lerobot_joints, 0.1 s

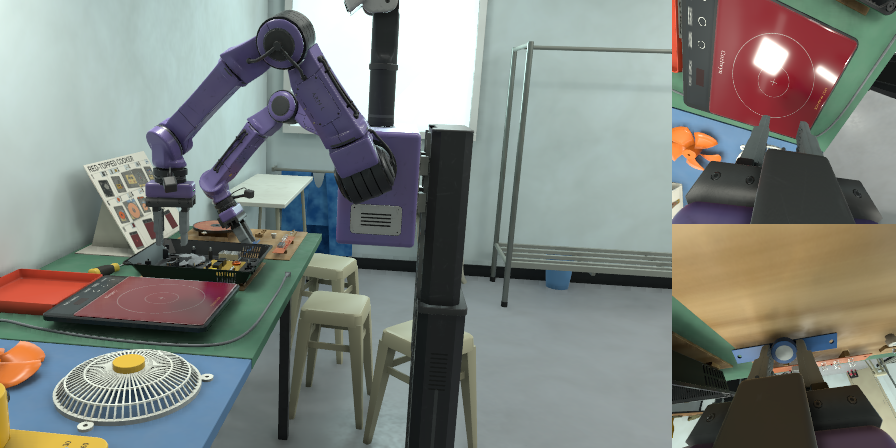R joints 117 17 -2 78 10 -84 19, 448 -372 25, -53 0 -85, -1 -100 0, 35. L joints 154 12 13 110 -6 -57 -44, 475 211 179, 0 0 -100, -99 -16 0, 40. Torso joints 732. Base. Camera 10 1438 510, 9 -97 -22, -99 -10 4
{"right_j1.pos": 117.4, "right_j2.pos": 17.4, "right_j3.pos": -1.8, "right_j4.pos": 77.8, "right_j5.pos": 9.6, "right_j6.pos": -83.7, "right_j7.pos": 18.6, "right_grip.pos": 37, "left_j1.pos": 154.3, "left_j2.pos": 11.5, "left_j3.pos": 12.7, "left_j4.pos": 109.9, "left_j5.pos": -6.1, "left_j6.pos": -56.8, "left_j7.pos": -44.3, "left_grip.pos": 43, "t1.pos": 732.3, "forward.pos": 0.0, "left.pos": 0.0, "turn_left.pos": 0.0}

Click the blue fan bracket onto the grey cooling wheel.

{"right_j1.pos": 117.5, "right_j2.pos": 17.5, "right_j3.pos": -1.9, "right_j4.pos": 78.1, "right_j5.pos": 9.4, "right_j6.pos": -83.3, "right_j7.pos": 18.4, "right_grip.pos": 26, "left_j1.pos": 154.3, "left_j2.pos": 11.5, "left_j3.pos": 12.7, "left_j4.pos": 109.9, "left_j5.pos": -6.1, "left_j6.pos": -56.9, "left_j7.pos": -44.3, "left_grip.pos": 43, "t1.pos": 732.2, "forward.pos": 0.0, "left.pos": 0.0, "turn_left.pos": 0.0}
